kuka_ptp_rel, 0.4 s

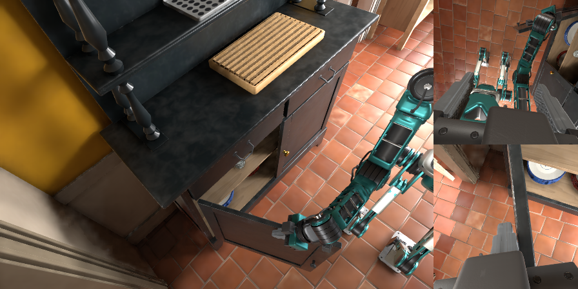R joints 32 -6 2 79 -35 -91 53, 567 -299 735, 28 -48 -83, -86 -51 0, 0. L joints 140 -16 -105 32 -39 115 -126, 403 -78 1216, 0 0 -100, 0 -100 0, 94. Torso joints 101. Camera 784 -199 1629, -30 -48 -83, -72 68 -13

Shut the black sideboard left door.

R: PTP_REL {A1 -11.14, A2 1.85, A3 1.90, A4 16.98, A5 1.18, A6 -2.88, A7 -5.16}
R: GRIP(0.9)
L: PTP_REL {A1 -0.08, A2 -0.08, A3 -0.03, A4 -0.18, A5 -0.04, A6 0.05, A7 -0.10}
